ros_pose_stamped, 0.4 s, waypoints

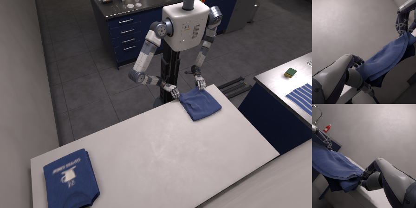R 272 -127 41, 70 31 -65, 59 26 76, 2, tips 15 34 126, 22 49 125, 3 52 126, -12 47 122, -28 49 110. L 266 95 7, 72 -26 -64, -60 22 -77, 91, tips 15 5 125, 21 -100 125, 4 -102 125, -13 -99 122, -28 -99 105. Base. Camera 1020 -689 1183, -53 25 -81, 43 90 0
right_pose: {position: {x: 0.2718, y: -0.1274, z: 0.0411}, orientation: {x: 0.494, y: 0.761, z: 0.354, w: 0.227}}
right_gripper: {position: 0.0016}
right_thumb: {thumb_x: 0.0152, thumb_y: 0.0337, thumb_z: 0.1257}
right_index: {index_x: 0.0218, index_y: 0.0491, index_z: 0.1251}
right_middle: {middle_x: 0.0031, middle_y: 0.0516, middle_z: 0.1259}
right_ring: {ring_x: -0.0124, ring_y: 0.0468, ring_z: 0.1220}
right_little: {little_x: -0.0278, little_y: 0.0493, little_z: 0.1095}
left_pose: {position: {x: 0.2662, y: 0.0950, z: 0.0068}, orientation: {x: -0.521, y: 0.741, z: -0.347, w: 0.242}}
left_gripper: {position: 0.0909}
left_thumb: {thumb_x: 0.0145, thumb_y: 0.0049, thumb_z: 0.1247}
left_index: {index_x: 0.0209, index_y: -0.1004, index_z: 0.1253}
left_middle: {middle_x: 0.0038, middle_y: -0.1017, middle_z: 0.1251}
left_ring: {ring_x: -0.0127, ring_y: -0.0994, ring_z: 0.1220}
left_little: {little_x: -0.0276, little_y: -0.0992, little_z: 0.1049}
base: {forward: 0.0000, left: 0.0000, turn_left: 0.000}

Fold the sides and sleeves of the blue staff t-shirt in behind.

right_pose: {position: {x: 0.2720, y: -0.1275, z: 0.0411}, orientation: {x: 0.494, y: 0.761, z: 0.354, w: 0.228}}
right_gripper: {position: 0.0000}
right_thumb: {thumb_x: 0.0166, thumb_y: 0.0551, thumb_z: 0.1187}
right_index: {index_x: 0.0203, index_y: 0.0399, index_z: 0.1213}
right_middle: {middle_x: 0.0039, middle_y: 0.0466, middle_z: 0.1233}
right_ring: {ring_x: -0.0124, ring_y: 0.0476, ring_z: 0.1221}
right_little: {little_x: -0.0278, little_y: 0.0497, little_z: 0.1095}
left_pose: {position: {x: 0.2641, y: 0.0953, z: 0.0287}, orientation: {x: -0.521, y: 0.741, z: -0.347, w: 0.242}}
left_gripper: {position: 0.0753}
left_thumb: {thumb_x: 0.0154, thumb_y: -0.0023, thumb_z: 0.1261}
left_index: {index_x: 0.0209, index_y: -0.0969, index_z: 0.1269}
left_middle: {middle_x: 0.0038, middle_y: -0.0974, middle_z: 0.1259}
left_ring: {ring_x: -0.0128, ring_y: -0.0958, ring_z: 0.1221}
left_little: {little_x: -0.0277, little_y: -0.0965, little_z: 0.1065}
